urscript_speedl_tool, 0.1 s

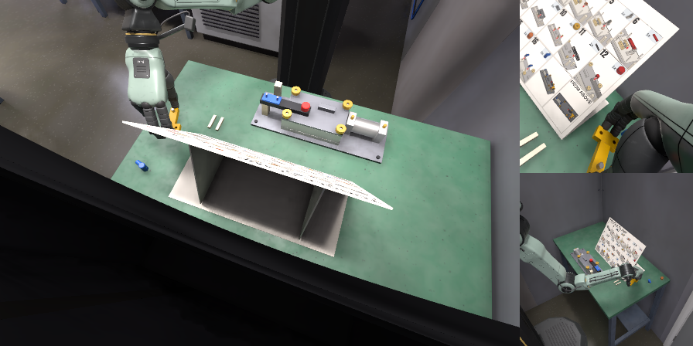R -233 513 382, 0 100 -3, -4 -3 -100, 68, tips 19 13 149, 30 101 150, 8 101 150, -14 52 67. Base. Camera 1405, -1 92 40, 100 1 0

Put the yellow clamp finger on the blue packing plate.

speedl(in_tool([0.076, -0.130, -0.079, 0.00, 0.01, 0.19]), a=5)
rq_move(136)
set_thumb([0.000, 0.000, 0.000])
set_index([0.000, 0.000, 0.000])
set_middle([0.000, 0.000, 0.000])
set_ring([0.000, 0.000, 0.000])
set_base([0.000, 0.000, 0.00])
